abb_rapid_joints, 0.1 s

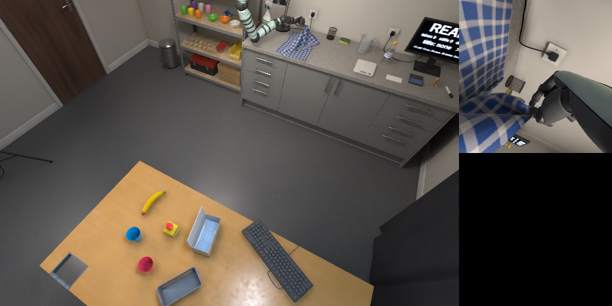R joints -59 20 99 27 -37 -94, 463 488 224, 97 -1 -24, 1 100 0, 0, tips 14 41 123, 21 54 124, 5 45 63, -12 43 55, -28 40 51. Torso joints 317. Base. Camera 1042 -2018 1442, -30 51 -80, 87 50 0
MoveAbsJ [-59.2,19.8,98.5,27.0,-36.7,-94.4], vmax, fine, tool0;
g_MoveTo 0.0;
Set_thumb [14.4,40.6,122.7];
Set_index [21.1,54.1,124.0];
Set_middle [5.0,44.7,62.9];
Set_ring [-11.8,42.6,55.5];
Set_little [-27.7,39.9,50.8];
Set_torso [317.1];
Set_base [0.0,0.0,0.0];

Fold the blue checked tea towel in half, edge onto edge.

MoveAbsJ [-65.1,19.5,93.0,30.1,-27.6,-95.9], vmax, fine, tool0;
g_MoveTo 0.5;
Set_thumb [16.5,46.8,120.2];
Set_index [21.0,47.2,121.4];
Set_middle [5.0,44.7,63.0];
Set_ring [-11.6,42.7,55.4];
Set_little [-27.5,40.0,50.7];
Set_base [0.2,0.2,0.0];
